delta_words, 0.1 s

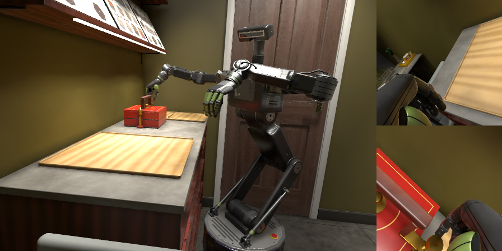R -240 181 1632, 0 100 0, -100 0 -3, 11, tips 15 29 124, 15 67 125, 6 44 67, -10 42 60, -21 40 55. L 96 147 903, -16 98 -14, 74 21 64, 24, tips 15 -27 124, 21 -66 125, 4 -67 126, -12 -66 122, -27 -69 109. Base. Camera 1196, 1 22 98, 100 -4 0

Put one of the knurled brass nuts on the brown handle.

R down 3 near 1 close 11t501505499i500495499m500500500r500500500l501500500 L right 0 tipaway 0 open 1t500500500i500500500m500500500r500500500l500500500 B500500500
